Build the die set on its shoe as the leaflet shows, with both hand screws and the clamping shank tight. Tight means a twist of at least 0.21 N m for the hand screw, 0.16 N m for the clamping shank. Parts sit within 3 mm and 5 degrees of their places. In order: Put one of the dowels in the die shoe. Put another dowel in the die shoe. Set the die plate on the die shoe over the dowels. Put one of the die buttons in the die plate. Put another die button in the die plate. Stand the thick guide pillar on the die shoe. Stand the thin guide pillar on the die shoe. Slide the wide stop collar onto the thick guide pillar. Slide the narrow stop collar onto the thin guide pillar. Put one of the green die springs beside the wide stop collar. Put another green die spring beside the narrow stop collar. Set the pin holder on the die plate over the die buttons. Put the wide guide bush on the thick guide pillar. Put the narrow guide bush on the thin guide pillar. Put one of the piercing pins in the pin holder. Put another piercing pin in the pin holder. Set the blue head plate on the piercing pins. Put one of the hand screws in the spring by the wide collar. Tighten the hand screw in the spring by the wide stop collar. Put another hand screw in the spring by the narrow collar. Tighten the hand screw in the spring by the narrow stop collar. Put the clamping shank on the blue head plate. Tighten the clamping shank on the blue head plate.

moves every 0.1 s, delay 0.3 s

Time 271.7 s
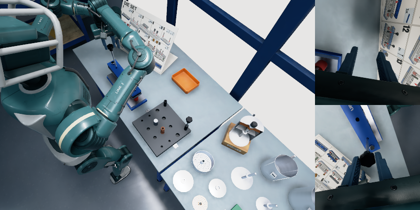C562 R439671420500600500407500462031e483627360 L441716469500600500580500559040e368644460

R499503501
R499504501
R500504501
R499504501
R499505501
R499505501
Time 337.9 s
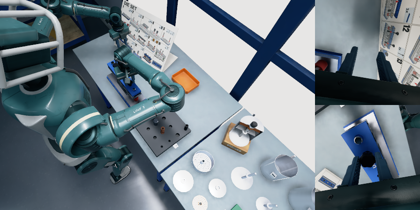C562 R460705390500600503408501461030e510644333 L441716469500600500580500559040e368645460

R498501502501497500500
R499500501
R500499500
R501500500
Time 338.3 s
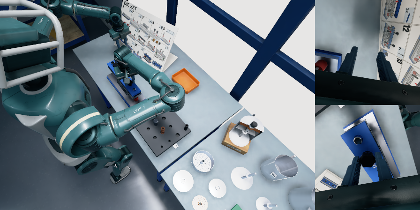C562 R460705390500600503407501462030e510644333 L441716469500600500580500559040e368645460

R501501500
R501502500
R501504500
hold
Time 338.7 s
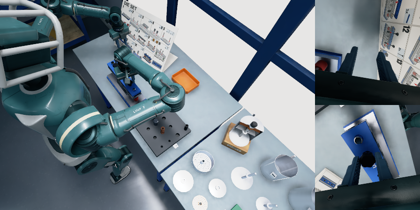C562 R460705390500600503408501461030e510644332 L441716469500600500580500559040e368645460

hold
hold
R501503500
R501503499500499499500
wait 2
R501503499499519500500
R501503500499538501500
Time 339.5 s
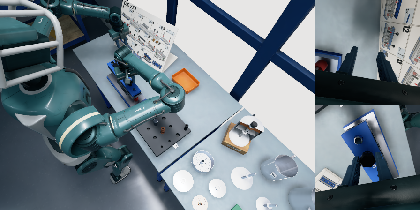C562 R460705390500600504408501461030e510644332 L441716469500600500580500559040e368645460

R501503500500549502500
R501503500500554502500
R501503500500557502500
R501503500500558503500e501498498
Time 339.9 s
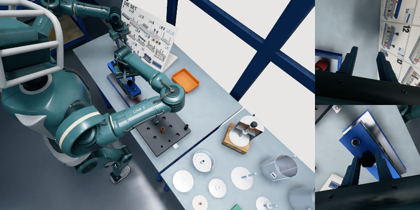C562 R460705390500600503401500486030e510644332 L441716469500600500580500559040e368645460

R501503500501557504500
R501503500501557504500
R501503500501557504500
R501503499502558503500
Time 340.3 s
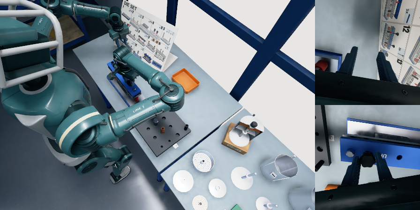C562 R460705390502600502429500570030e509643333 L441716469500600500580500559040e368645460

R501503499502558503500e501498497
R501503499502558502500
R501503499502557502500
R501503499501557502500
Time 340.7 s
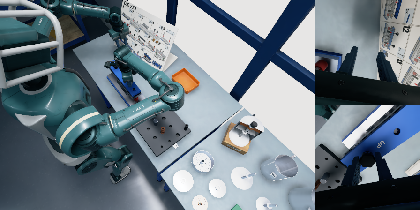C562 R460705390501600502493498600030e509643333 L441716469500600500580500559040e368645460

R501503499501557502500
R501503499500557502500e501498498
R501503499500557503500
R501503499500558503500
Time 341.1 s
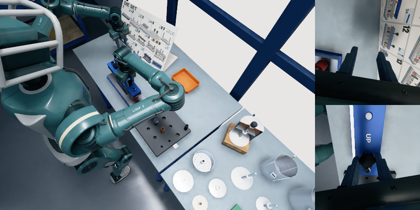C562 R460706390501600503570498571030e510642333 L441716469500600500580500559040e368645460

R501503499500558504500
R501503499500557504500e500498499
R501503499500557504500
R501503499500557504500
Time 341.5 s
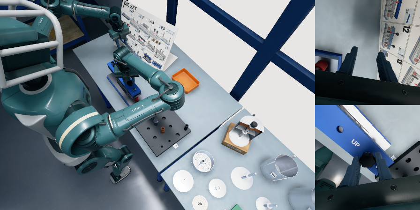C562 R460706390502600504600498496030e509641333 L441716469500600500580500559040e368645460

R501503499501557504500
R501503499501555503500
R501503499501543503500
R501503499502528502500
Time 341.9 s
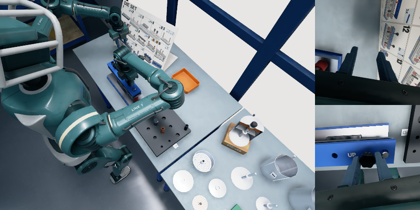C562 R460706390502600502564501423030e509640333 L441716469500600500580500559040e368645460

R501503499502521502500e501497496
R501503499501519501500
R501503499501519501500
R501503499501521501500
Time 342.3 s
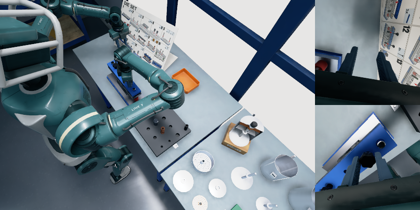C562 R460706390501600502508502400030e509639333 L441716469500600500580500559040e368645460

R501503499501529501500
R501503499501535501500
R501503499501525501500
hold
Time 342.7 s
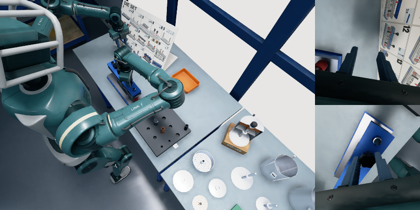C562 R460706390501600502474502404030e509638333 L441716469500600500580500559040e368645460

hold
hold
R500500500
hold
